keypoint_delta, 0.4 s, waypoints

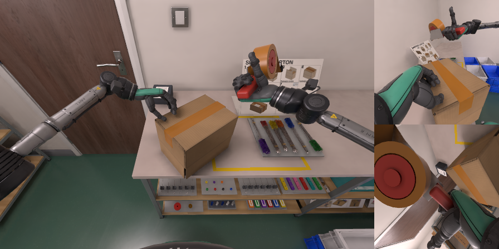R 152 219 448, -63 -57 52, -35 81 47, 44, tips 3 -20 118, 20 41 64, 6 38 66, -6 33 62, -13 27 67. L -69 389 423, 50 80 -33, -80 28 -53, 27, tips 15 -26 124, 21 -68 125, 4 -68 125, -12 -69 122, -28 -71 109. Base. Head 0 45. Camera 1432, 0 72 69, 100 0 0

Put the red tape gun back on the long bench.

R530526484450536484469553483t500500500i501504497m500499499r498501497l507503493 L499509498487505493511497508t493515501i500499500m500500500r499501500l500500500 B500500501
